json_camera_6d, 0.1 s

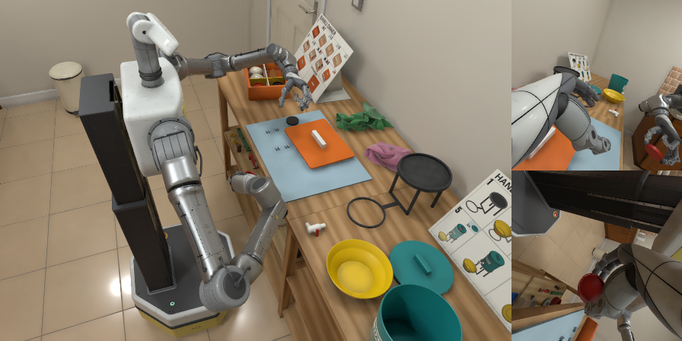R -29 31 1349, 22 -27 94, -97 5 25, 53, tips 13 15 134, 26 85 135, 7 84 135, -11 44 64. L 140 -256 1417, -34 92 -19, -84 -20 51, 75, tips 11 -5 134, 25 -97 136, 7 -96 136, -11 -43 71. Base. Camera 1919, 0 -69 -72
{"right": {"position": [-0.029, 0.031, 1.349], "rotation": [0.110, 0.961, 0.254, -0.968, 0.046, 0.245], "gripper": 0.053, "thumb": [0.013, 0.015, 0.134], "index": [0.026, 0.085, 0.135], "middle": [0.007, 0.084, 0.135], "ring": [-0.011, 0.044, 0.064]}, "left": {"position": [0.140, -0.256, 1.417], "rotation": [-0.433, -0.330, -0.839, -0.836, -0.200, 0.510], "gripper": 0.075, "thumb": [0.011, -0.005, 0.134], "index": [0.025, -0.097, 0.136], "middle": [0.007, -0.096, 0.136], "ring": [-0.011, -0.043, 0.071]}, "base": [0.000, 0.000, 0.000]}

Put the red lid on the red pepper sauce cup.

{"right": {"position": [-0.026, 0.005, 1.337], "rotation": [0.292, 0.906, 0.307, -0.931, 0.195, 0.310], "gripper": 0.039, "thumb": [0.013, 0.020, 0.134], "index": [0.026, 0.082, 0.134], "middle": [0.007, 0.082, 0.134], "ring": [-0.011, 0.044, 0.064]}, "left": {"position": [0.148, -0.251, 1.408], "rotation": [-0.352, -0.388, -0.852, -0.883, -0.164, 0.439], "gripper": 0.075, "thumb": [0.011, -0.005, 0.134], "index": [0.025, -0.097, 0.136], "middle": [0.007, -0.096, 0.136], "ring": [-0.011, -0.043, 0.072]}, "base": [0.000, 0.000, 0.000]}
